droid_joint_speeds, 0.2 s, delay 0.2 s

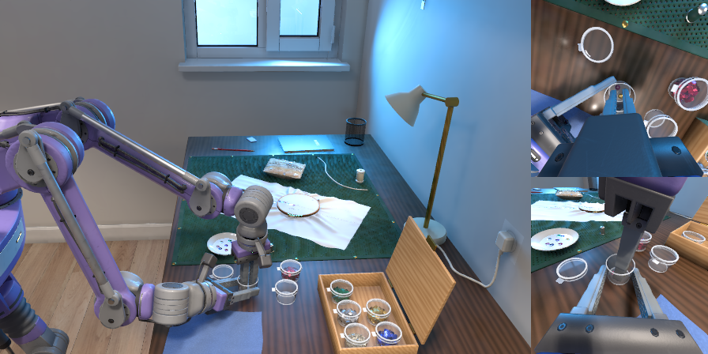R joints 5 65 161 63 52 104, 636 -66 16, 65 65 -41, 71 -71 0, 45. L joints -22 73 110 -7 91 135, 642 -64 18, -5 11 -99, 92 39 0, 10. Torso joints 331. Camera 602 -924 753, 8 89 -46, 100 -8 2

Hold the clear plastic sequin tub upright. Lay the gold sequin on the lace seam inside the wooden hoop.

[0.00, 0.00, 0.00, 0.00, 0.00, 0.00, 0.56, 0.00, 0.00, 0.00, 0.00, 0.00, -0.01, 0.91, 0.000]
